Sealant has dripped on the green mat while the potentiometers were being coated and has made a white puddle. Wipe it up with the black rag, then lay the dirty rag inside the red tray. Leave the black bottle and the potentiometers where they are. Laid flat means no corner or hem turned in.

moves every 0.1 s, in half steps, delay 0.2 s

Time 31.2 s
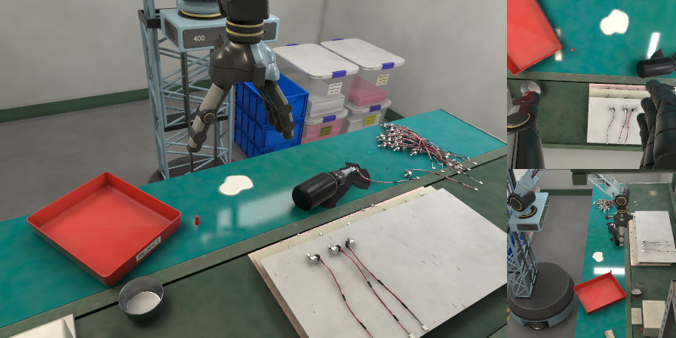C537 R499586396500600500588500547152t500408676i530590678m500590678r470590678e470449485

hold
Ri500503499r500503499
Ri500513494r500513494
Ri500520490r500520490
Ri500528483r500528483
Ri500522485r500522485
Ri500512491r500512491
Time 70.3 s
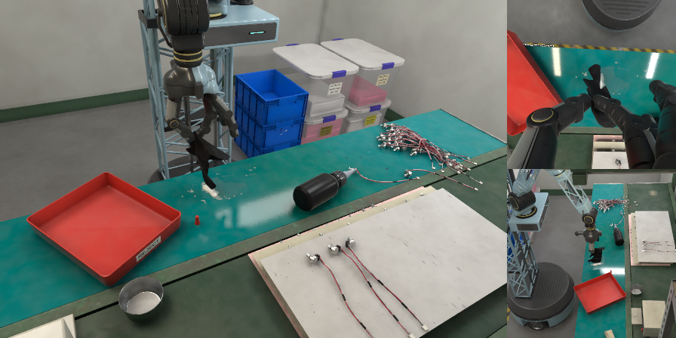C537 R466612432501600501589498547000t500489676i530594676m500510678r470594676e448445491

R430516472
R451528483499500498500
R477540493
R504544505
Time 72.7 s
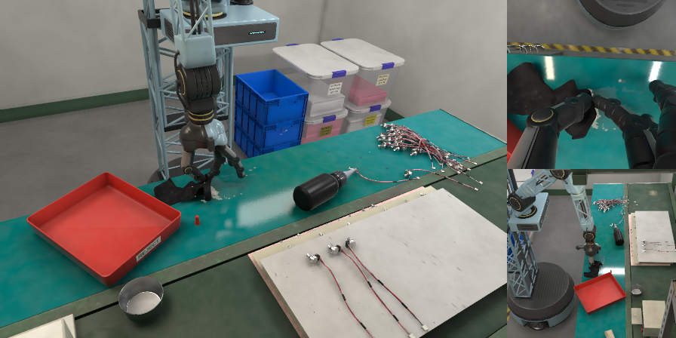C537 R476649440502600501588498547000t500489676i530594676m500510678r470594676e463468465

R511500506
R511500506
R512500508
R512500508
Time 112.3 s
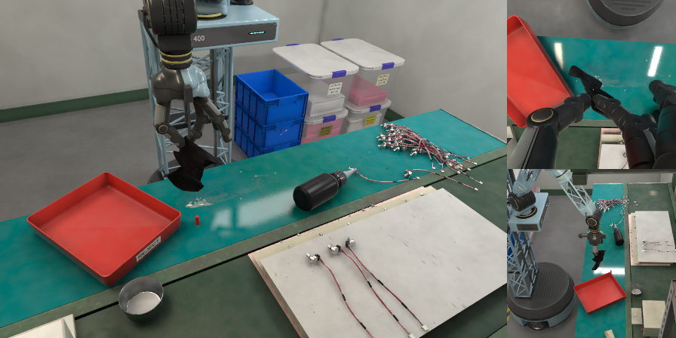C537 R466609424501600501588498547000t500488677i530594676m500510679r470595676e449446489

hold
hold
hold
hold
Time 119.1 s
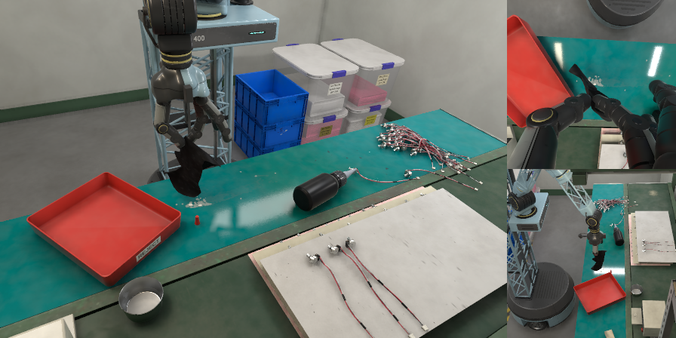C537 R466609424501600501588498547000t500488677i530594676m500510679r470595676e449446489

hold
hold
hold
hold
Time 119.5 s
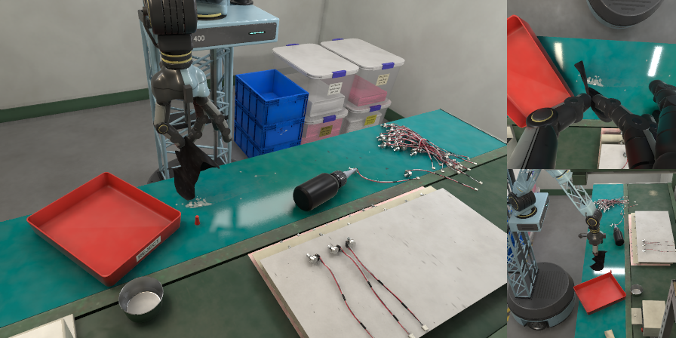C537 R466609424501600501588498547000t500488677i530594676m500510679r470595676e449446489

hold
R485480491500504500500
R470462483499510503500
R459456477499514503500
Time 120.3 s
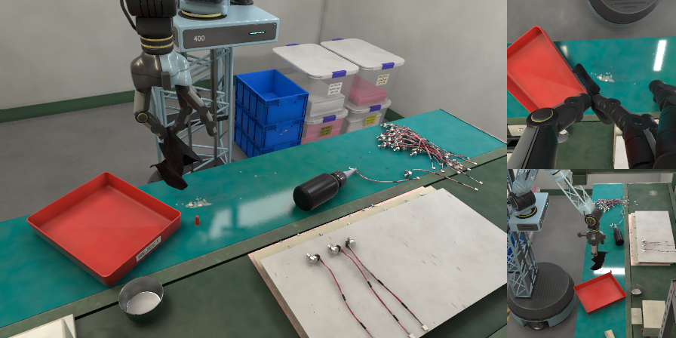C537 R452600417501600500595499533000t500488677i530594676m500510679r470595676e445444494

R421504466500522500500
R417504467498524501500
R419502466499522503500
R422504467501522502500t500516493m500476488
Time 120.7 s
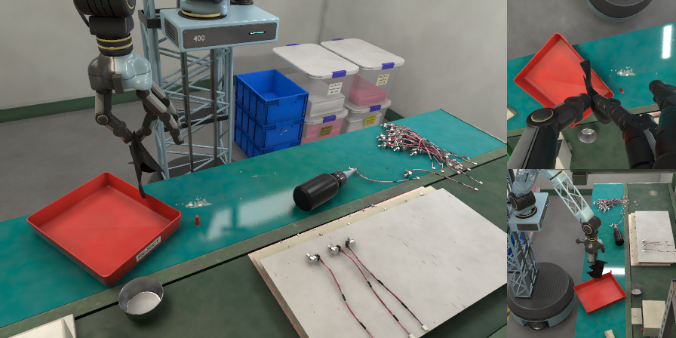C537 R436600410501600500598499518000t500488677i530594676m500510679r470595676e439447490

R420506468500522500500t500514493m500478489
R421508472498522501500
R429512479498518501500
R443514486500510500500
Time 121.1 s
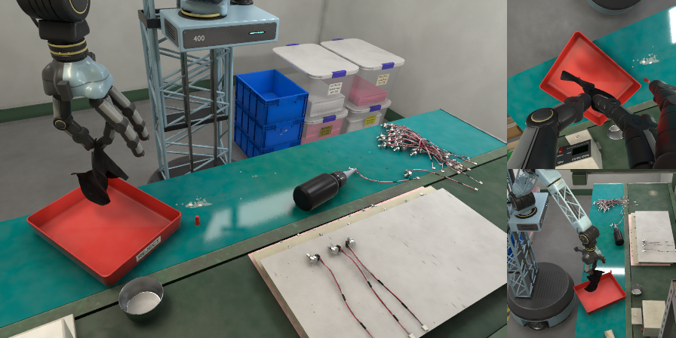C537 R418601404500600500600500501000t500488676i530594676m500510679r470595676e433452486

R452516491
R456520496
R458522499
R459524501
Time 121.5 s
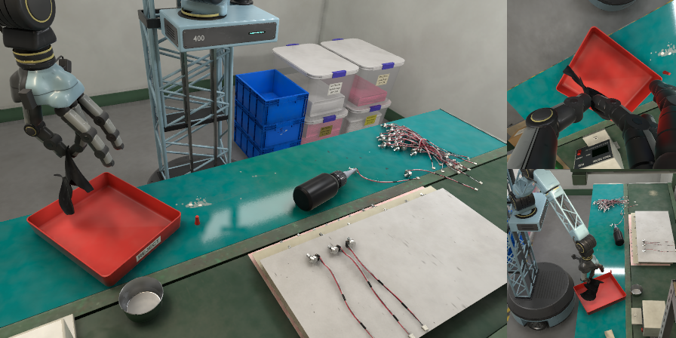C537 R406606401501600501600499497000t500488676i530594676m500510679r470595676e427457483

R459524501498502501500
R461522502
R466520502
R481512502
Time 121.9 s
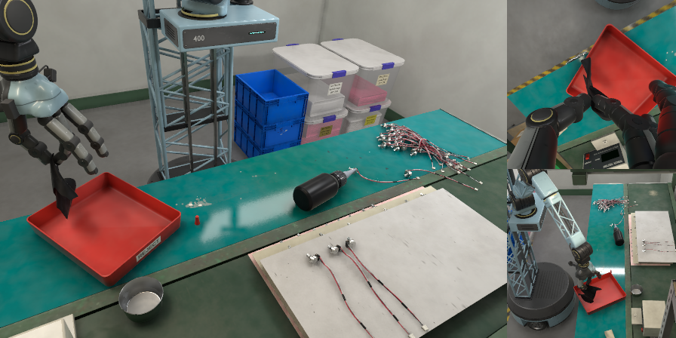C537 R398610402501600500600499496000t500488676i530594676m500510679r470595676e421461481

R494502501
R500498500
hold
hold
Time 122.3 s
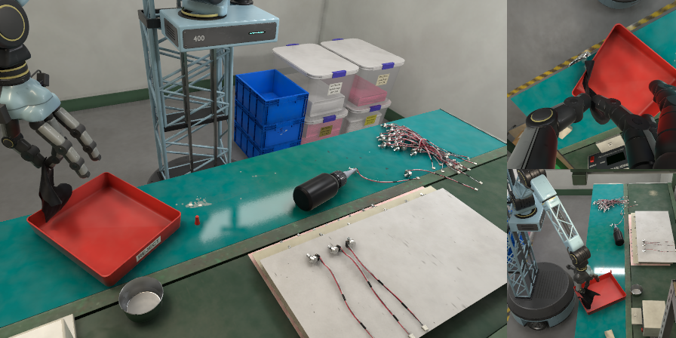C537 R396612402500600500600500496000t500488676i530594676m500510679r470595676e420462481

hold
hold
hold
hold
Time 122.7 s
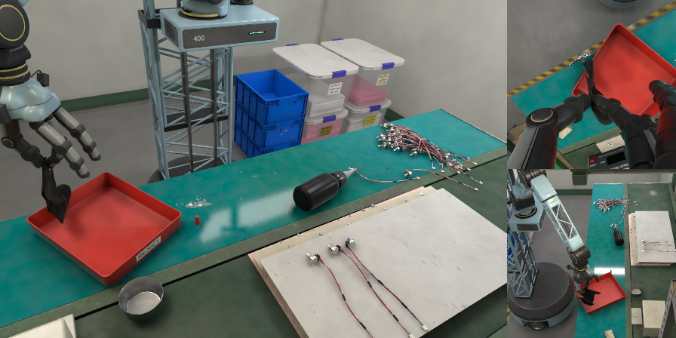C537 R396612402500600500600500496000t500488676i530594676m500510679r470595676e420462481

hold
hold
R498516501
R498534501
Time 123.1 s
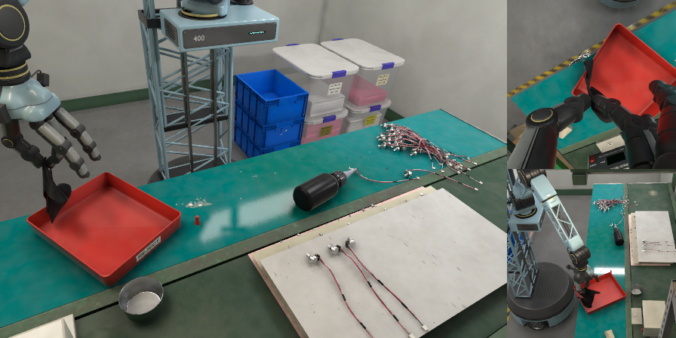C537 R396612402500600500600500496000t500488676i530594676m500510679r470595676e420462481

R512540501501500497500
R529536500499500494500
R541530499499500492500
R548530500499500492500
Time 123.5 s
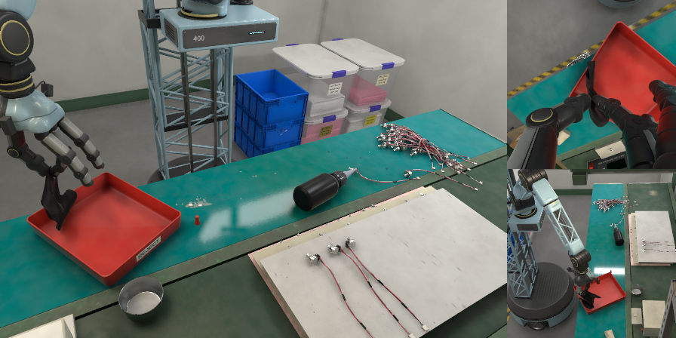C537 R398620402503600500600497496000t500488676i530594676m500510679r470595676e418466477

R550530499500500491500
R549528497500500491500
R549528497498500490500
R550530499498500490500
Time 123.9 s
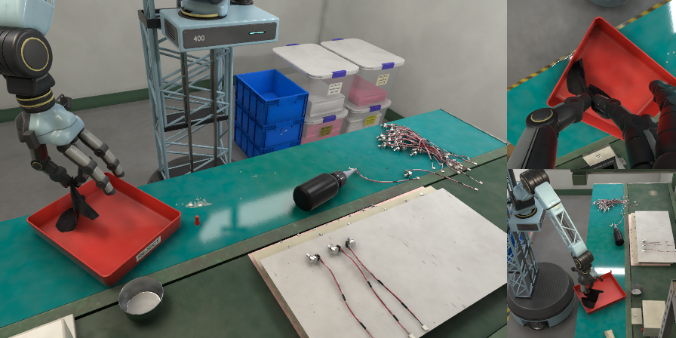C537 R409626401509600500600491496000t500488676i530594676m500510679r470595676e417469475

R548530500500500491500t500516493m500476488
R543530498500498491500t500515493m500477489r500499500
R526530499t500514494
R503530501498500496500
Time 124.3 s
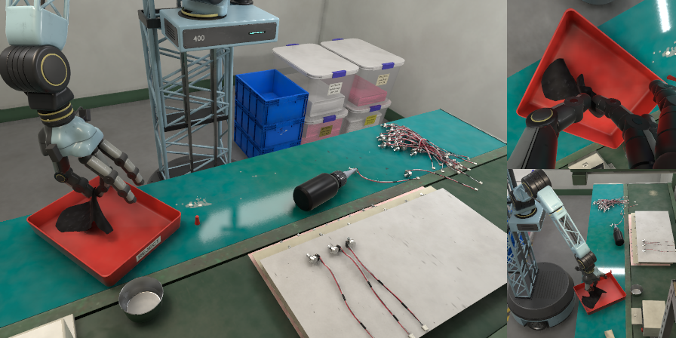C537 R420633401515599500599485497000t500488676i530594676m500510679r470594676e416473472

R483528501500502489500
R468526501500500480500r500501500
R459522501497500475500t500516493m500476488
R461520502497500475500
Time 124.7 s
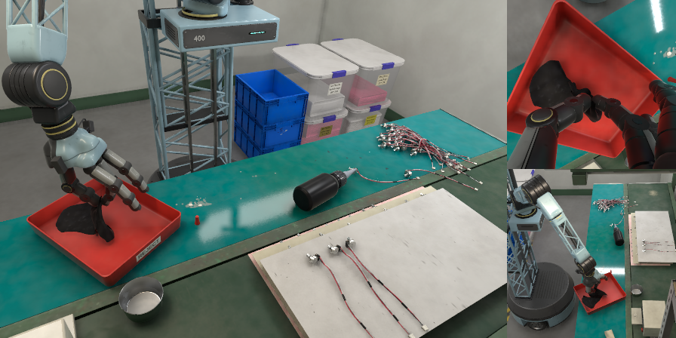C537 R416640401525597500597475497000t500488676i530594676m500510679r470594676e407480471

R463518501497500475500t500518491m500472485
R465516500498500477500t500521490m500468483
R477510502t500523488m500465479
Rt500522489m500466481r500499500
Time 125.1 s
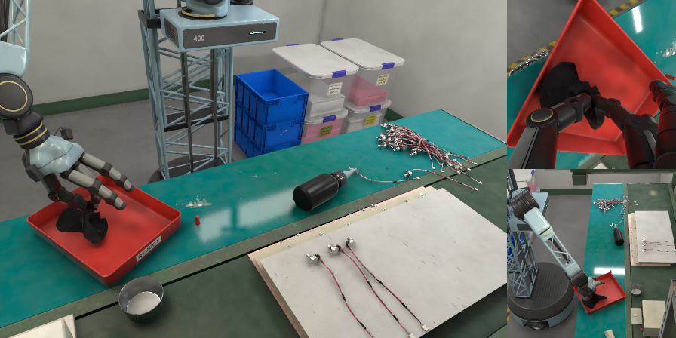C537 R409643401540592499592460497000t500488676i530594676m500510679r470595676e388492477

R504500498499502498500t500517492i500497501m500473486r500497501
R500500500t500514494i500498501m500478490
Ri500499500r500499500
Ri500501500r500501500
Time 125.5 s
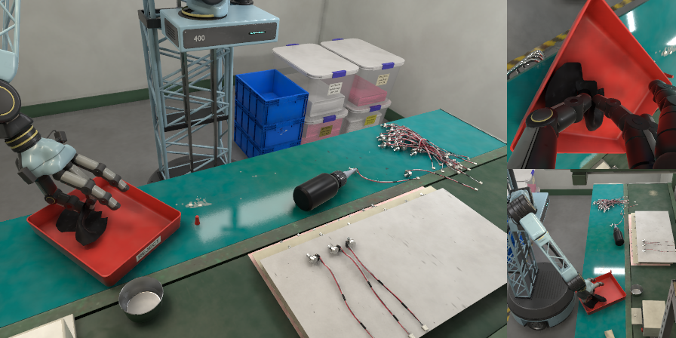C537 R409644401542591498591458496000t500488676i530593677m500510679r470593677e386493478

Rt500513494i500503499m500479490r500503499
Rt500503497i500512494m500491494r500513494
Rt500490499i500523487m500507498r500521489
Rt500485500i500528482m500515499r500522487
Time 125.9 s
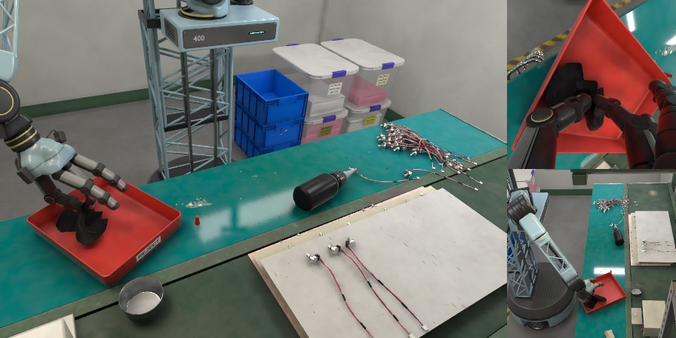C537 R409644401542591498591458496000t500488676i530596675m500510679r470596676e386493478

Rt500483501i500519487m500517501r500515489
R500500500t500490500i500510491m500511501
Rr500505496
Rt500499500
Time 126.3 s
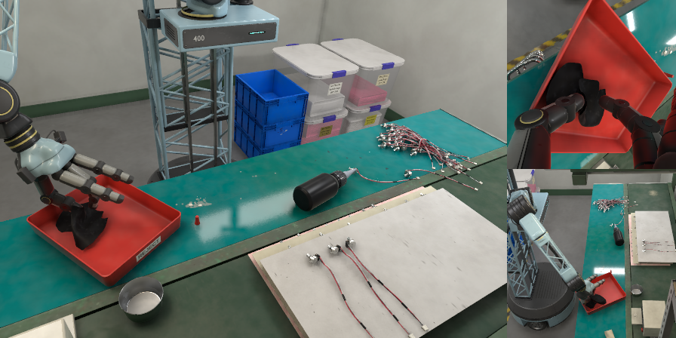C537 R409644401542591498591458496029t500473676i530622659m500525678r470616665e386493478

Ri500502499
Ri500501500r500505496
R500492500r500504496
R498476501
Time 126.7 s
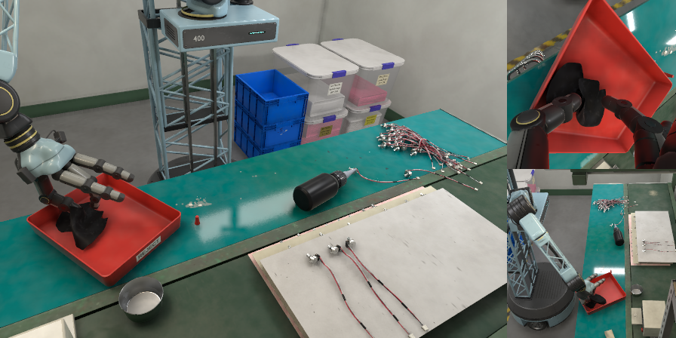C537 R409644401542591498591458496031t500472676i530626656m500526678r470621660e386493478

R500460500r500504496
R510458498
R520464495e524470500
R530472493e526476495
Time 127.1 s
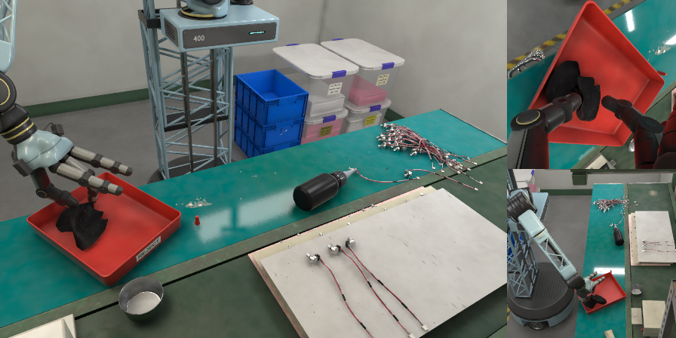C537 R409637401542591498591458496031t500472676i530625657m500526678r470621660e388488480

R531482495e518484496
R514492498e508494499
Rr500505496e502500499
R500500500500498500500
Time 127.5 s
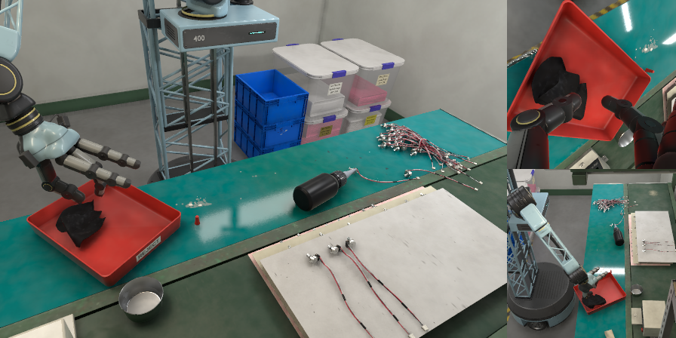C537 R414633400542591498591458496031t500472676i530625657m500526678r470621660e392484479

Rr500503497
R501502502t500502500m500499500
R502518505500490500500t500505500m500495500
R503536512501478497500t500505500
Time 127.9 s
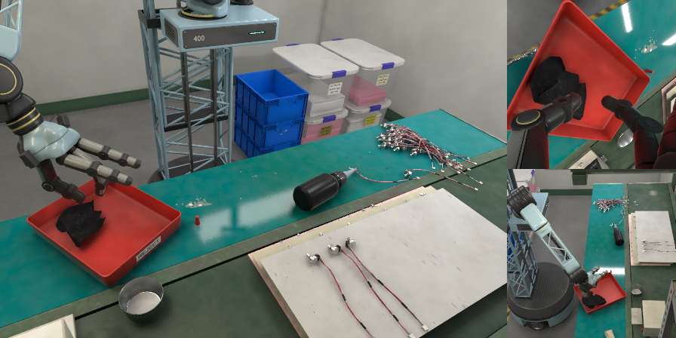C537 R414633400542591498591458497030t500472676i530625657m500526678r470625657e392485479

R505542511501476497500t500505500m500495500
R504540509501480497500t500505500m500495500
R502532505t500505500m500495500
R502530504t500505500m500495500
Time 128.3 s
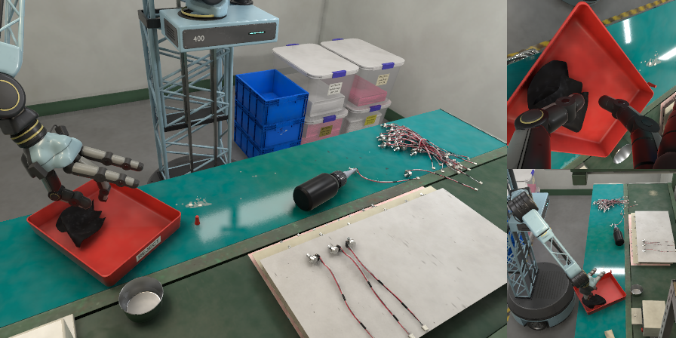C537 R415641402543590506589456511019t500478676i530625657m500520678r470625657e390492475

R500528500t500505500m500495500
R500526500t500505500m500495500
R500516500t500506498i500499501m500491497r500498502
Rt500501500i500500499m500499500r500500501
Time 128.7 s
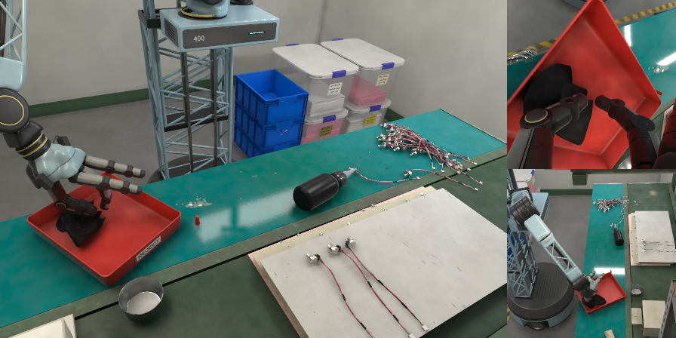C537 R415647403543590507589456512007t500483676i530625657m500514678r470625657e388497473

Rt500503499i500499500m500496499r500499501
R500500500t500507497i500497502m500490496r500496503
Rt500499500i500503497m500501500r500500499
R502504504t500498501i500503497m500504502r500504496
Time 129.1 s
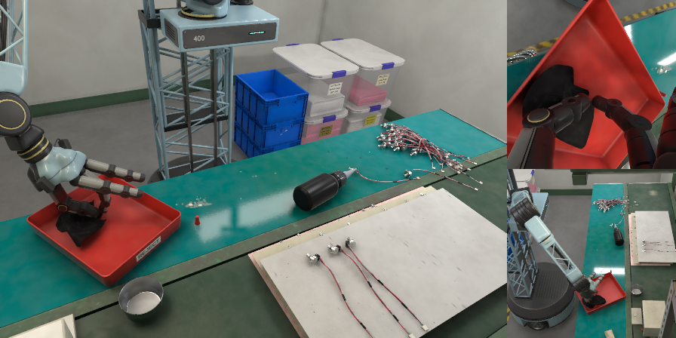C537 R415648403543590506589456512000t500487675i530619662m500508676r470622660e388498473

R504508505498498501500i500507494r500508493
R503508503t500499501r500505496
R501506502r500505496
R501504502t500499501r500501499
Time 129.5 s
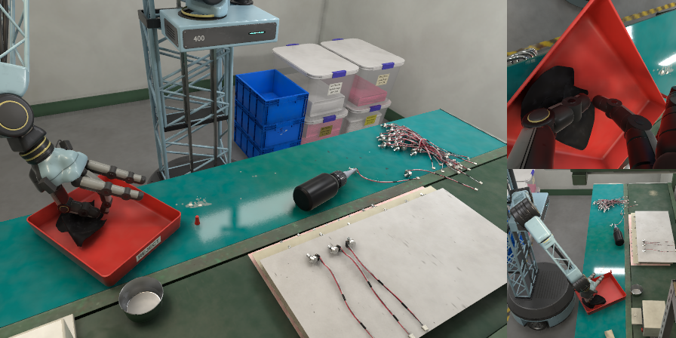C537 R416649403543590506589457513002t500487675i530622659m500512678r470624658e388498473

R503502501500502500500
R515502504500508500500t500497502r500501499
R527502506502514499500
R534502507502516499500
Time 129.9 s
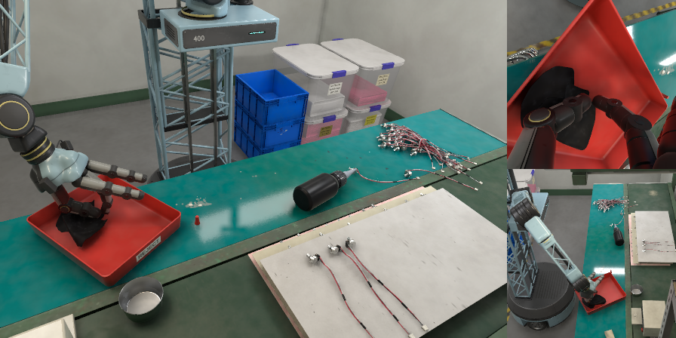C537 R416649403543590505590457511001t500487675i530624658m500512678r470623658e388497473

R535502504499516498500t500497502
R535502504499516498500t500496502
R533504505500516500500
R534504502500516500500
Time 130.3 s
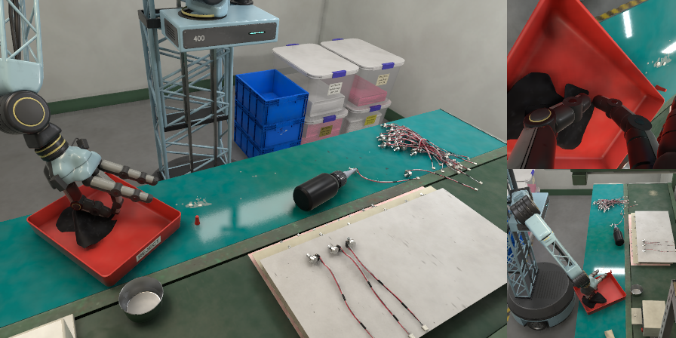C537 R423649404544590499590456500002t500487676i530624658m500512678r470623658e390494474

R535502500499518498500
R532502499499518498500t500496501
R531502497502516499500
R533502496502516499500t500496501
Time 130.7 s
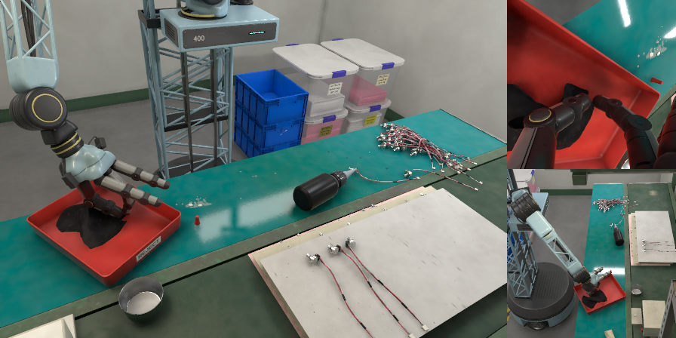C537 R430649404543590494589457488002t500486676i530624658m500512678r470623658e392492474

R532504494499518498500
R532502494499518498500
R532502492500516500500
R530502489500516500500
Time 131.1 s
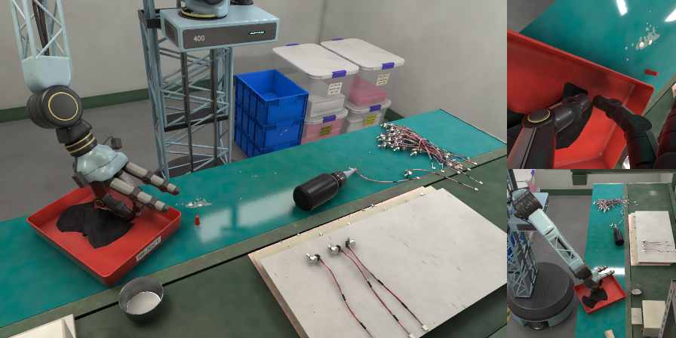C537 R436649403542590489587456477004t500485676i530624658m500512678r470623658e395490473

R530502489499516498500
R529502487499516498500
R530502484500518500500t500498501
R530502484500518500500
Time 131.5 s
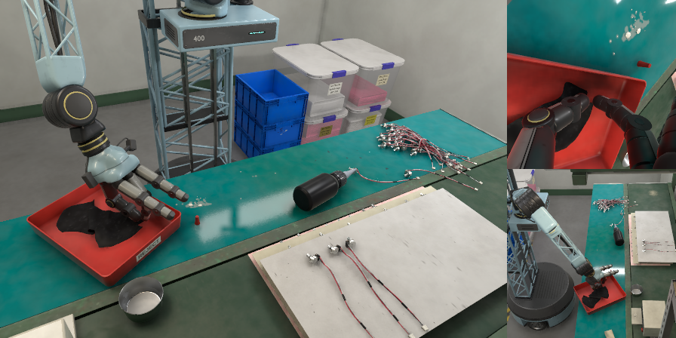C537 R442649400541590484584456467004t500485676i530624658m500512678r470623658e398489471

R528502485500516500500
R528502483500516500500t500499501
R527502481499516498500
R518502487499510498500
